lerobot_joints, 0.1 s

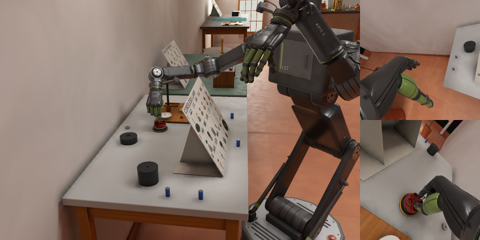R joints 31 53 -14 62 91 -79 -70, 492 -459 57, 2 6 -100, 61 79 6, 2, tips 15 33 125, 16 57 127, 6 44 67, -10 41 59, -21 41 54. L joints 87 30 -36 89 51 -115 33, 549 214 436, 0 0 -100, -100 0 0, 96, tips 15 12 123, 21 -106 124, 4 -106 125, -13 -107 122, -28 -104 102. Torso joints 423. Base. Camera 1270 868 708, -51 -76 -40, -82 57 -3
{"right_j1.pos": 30.7, "right_j2.pos": 53.5, "right_j3.pos": -14.0, "right_j4.pos": 61.6, "right_j5.pos": 90.6, "right_j6.pos": -78.6, "right_j7.pos": -70.1, "right_grip.pos": 2, "right_thumb_x.pos": 14.6, "right_thumb_y.pos": 33.3, "right_thumb_z.pos": 124.9, "right_index_x.pos": 15.7, "right_index_y.pos": 57.3, "right_index_z.pos": 126.8, "right_middle_x.pos": 6.3, "right_middle_y.pos": 43.7, "right_middle_z.pos": 66.7, "right_ring_x.pos": -10.1, "right_ring_y.pos": 41.3, "right_ring_z.pos": 59.5, "right_little_x.pos": -21.2, "right_little_y.pos": 40.6, "right_little_z.pos": 54.0, "left_j1.pos": 86.7, "left_j2.pos": 29.8, "left_j3.pos": -35.7, "left_j4.pos": 89.0, "left_j5.pos": 51.1, "left_j6.pos": -114.9, "left_j7.pos": 33.3, "left_grip.pos": 100, "left_thumb_x.pos": 15.0, "left_thumb_y.pos": 12.0, "left_thumb_z.pos": 123.1, "left_index_x.pos": 21.1, "left_index_y.pos": -105.6, "left_index_z.pos": 124.2, "left_middle_x.pos": 4.0, "left_middle_y.pos": -106.2, "left_middle_z.pos": 125.3, "left_ring_x.pos": -12.6, "left_ring_y.pos": -106.9, "left_ring_z.pos": 121.5, "left_little_x.pos": -28.1, "left_little_y.pos": -104.4, "left_little_z.pos": 102.2, "t1.pos": 423.2, "forward.pos": 0.0, "left.pos": 0.0, "turn_left.pos": 0.0}

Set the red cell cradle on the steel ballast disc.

{"right_j1.pos": 30.7, "right_j2.pos": 53.5, "right_j3.pos": -14.0, "right_j4.pos": 61.7, "right_j5.pos": 90.7, "right_j6.pos": -78.6, "right_j7.pos": -70.1, "right_grip.pos": 5, "right_thumb_x.pos": 14.6, "right_thumb_y.pos": 30.3, "right_thumb_z.pos": 124.9, "right_index_x.pos": 15.7, "right_index_y.pos": 60.3, "right_index_z.pos": 125.8, "right_middle_x.pos": 6.3, "right_middle_y.pos": 43.7, "right_middle_z.pos": 67.8, "right_ring_x.pos": -10.3, "right_ring_y.pos": 41.7, "right_ring_z.pos": 60.4, "right_little_x.pos": -21.2, "right_little_y.pos": 40.6, "right_little_z.pos": 55.0, "left_j1.pos": 86.7, "left_j2.pos": 29.8, "left_j3.pos": -35.7, "left_j4.pos": 89.0, "left_j5.pos": 51.1, "left_j6.pos": -114.9, "left_j7.pos": 33.3, "left_grip.pos": 100, "left_thumb_x.pos": 15.0, "left_thumb_y.pos": 12.0, "left_thumb_z.pos": 123.1, "left_index_x.pos": 21.1, "left_index_y.pos": -105.6, "left_index_z.pos": 124.2, "left_middle_x.pos": 3.9, "left_middle_y.pos": -106.2, "left_middle_z.pos": 125.3, "left_ring_x.pos": -12.6, "left_ring_y.pos": -106.9, "left_ring_z.pos": 121.5, "left_little_x.pos": -28.1, "left_little_y.pos": -104.4, "left_little_z.pos": 102.2, "t1.pos": 423.2, "forward.pos": 0.0, "left.pos": -0.1, "turn_left.pos": 0.0}
